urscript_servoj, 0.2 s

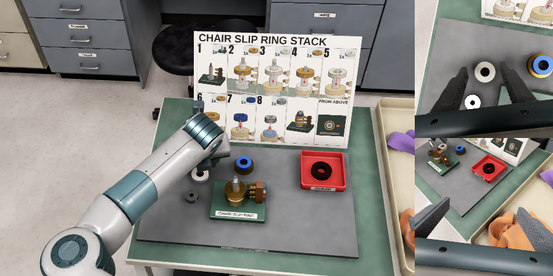R joints 59 23 -43 113 -115 82 25, 637 28 191, 34 66 -67, 75 -62 -23, 128. L joints 80 64 -81 88 -113 77 56, 697 556 62, 33 19 -92, 51 -86 0, 62. Torso joints 688. Camera 72 284 1013, 58 23 -78, 31 -95 -5
servoj([1.0356, 0.4003, -0.7469, 1.9728, -2.0064, 1.4289, 0.4341]) # right
rq_move(0) # right
servoj([1.3886, 1.1119, -1.4096, 1.5306, -1.9790, 1.3370, 0.9827]) # left
rq_move(132) # left
set_torso([0.688])

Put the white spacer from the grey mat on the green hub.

servoj([1.3791, 1.1137, -1.4117, 1.5317, -1.9832, 1.3222, 0.9779]) # left
